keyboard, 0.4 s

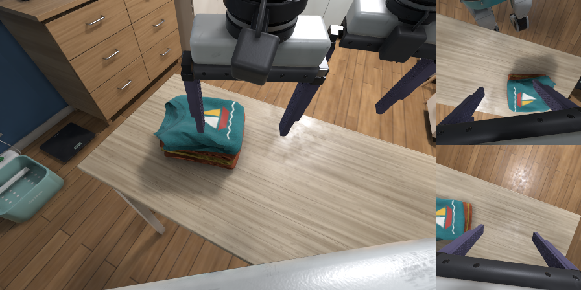R 247 264 304, 4 99 14, 96 0 -27, 128. L 41 251 224, 1 99 13, -100 0 5, 128. Base. Head -8 54. Camera 1278, 0 81 59, 100 0 0

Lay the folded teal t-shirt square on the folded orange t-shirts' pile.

esc
